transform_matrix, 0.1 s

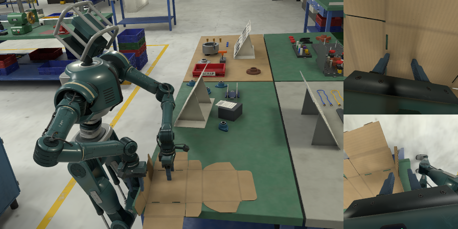R 305 -326 96, 4 0 -100, -99 -12 -4, 36. L 395 -111 15, 1 0 -100, 4 -100 0, 59. Base. Camera 748 -1329 986, -23 86 -46, 97 21 -8
right matrix: 0.116 -0.992 0.045 0.305 -0.993 -0.116 0.004 -0.326 0.001 -0.045 -0.999 0.096; gripper: 0.036
left matrix: 0.999 0.042 0.006 0.395 0.042 -0.999 0.000 -0.111 0.006 0.000 -1.000 0.015; gripper: 0.059
base: 0.000 0.000 0.000

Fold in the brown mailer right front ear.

right matrix: 0.104 -0.994 0.021 0.293 -0.995 -0.104 0.004 -0.347 -0.002 -0.022 -1.000 0.092; gripper: 0.001
left matrix: 0.999 0.038 0.002 0.394 0.038 -0.999 0.001 -0.110 0.002 -0.001 -1.000 0.007; gripper: 0.060
